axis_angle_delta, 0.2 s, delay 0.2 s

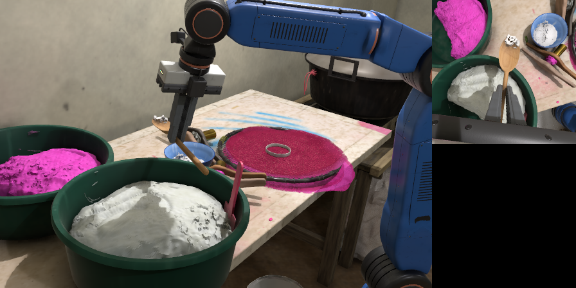R 720 301 239, 22 1 -97, -46 -88 -12, 10. Camera 95 1012 656, 53 -74 -42, -79 -61 7

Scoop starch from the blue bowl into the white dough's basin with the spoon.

position: -6.4 7.3 -0.9; rotation: 0.79 0.57 0.22 0.6; gripper: 0.0
